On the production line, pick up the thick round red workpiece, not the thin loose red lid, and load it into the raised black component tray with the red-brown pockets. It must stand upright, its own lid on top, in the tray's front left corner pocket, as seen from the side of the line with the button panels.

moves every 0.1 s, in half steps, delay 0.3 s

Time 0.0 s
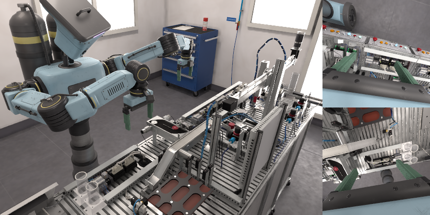C529 R480629453500600500433500426110e420596415 L540644613500600500567500574110e511573546

hold
R495500497 L503502495500504502500
R486500490e485494484 L510506488503510504500
R472502479e470482471 L524510475507524505500
R455500467e452470458 L538516465509538506500
R439498456e434460451 L552520452512544508500
R426498450e423466445 L562522438514546508487
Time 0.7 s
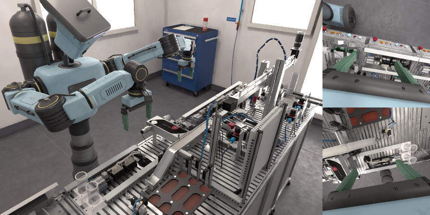C529 R478629452500600500433500425110e419596414 L542645611498600502571500570110e511574545

R419498448e421488445 L572524426514546508500
R419500444e417504446 L581528418513546506479
R418502440e414512453 L580534416515546503500
R416498438e407510456 L580534414514548501487
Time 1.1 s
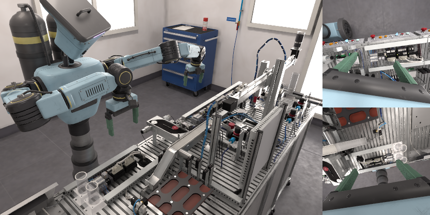C529 R464629442500600499433500425110e405589403 L554649600495599512591500542098e511580537

R416498442 L580532412514546501500
R420498450 L581530410516546499487
R433502457 L582530414516546497500
R447502465 L584528416513548496487
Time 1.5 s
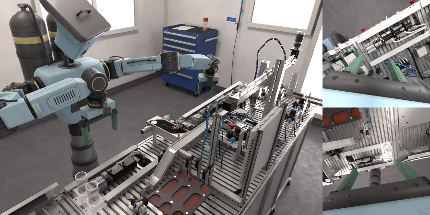C529 R445629429501600500433500426110e385590392 L572657581498597525600500507071e512589527

R463502476 L577528423513546496500
R477502486 L572526428513546494500
R488500492 L564526439513546492500
L556526453513546492500
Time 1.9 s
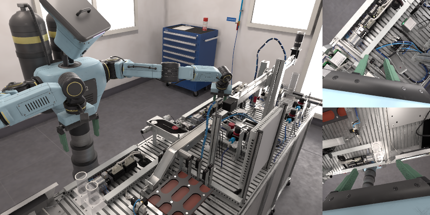C529 R431629420501600500433500426110e368593387 L590663561510593535596501472044e512601524

L546526465512546490500
L540528472512548488500
L529526480508538490500
L519524491505526493500
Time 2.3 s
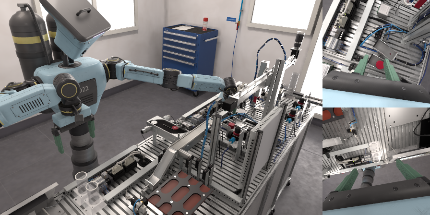C529 R429629418500600500433500425110e364594387 L603669549527588538580501440044e514610527

L511518496503514495500
L504512497
L502508500
L502506502
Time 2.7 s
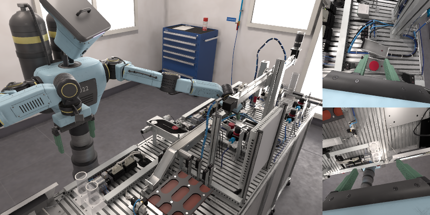C529 R429629418500600500433500425110e365594387 L609675545542584534562500422044e512614523

L500504502
hold
L500500498
hold
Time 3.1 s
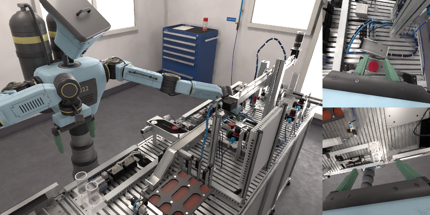C529 R429629418500600500433500425110e365594387 L609677545543584534562501421044e512616524

hold
L496502499
L491504494
L488514490
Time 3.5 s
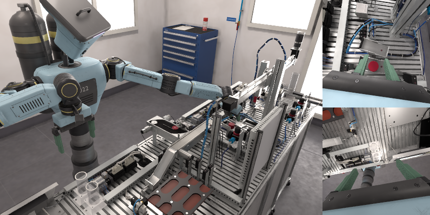C529 R429629418500600500433500425110e365594387 L609677544543584534562501421044e512616524

L488528490
L490534492
L497528494
L499522496
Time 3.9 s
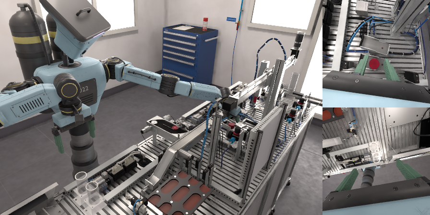C529 R429629418500600500433500425110e365594387 L607678543543584534562500421044e511616521

L500516500
L500512502
L500506502
hold
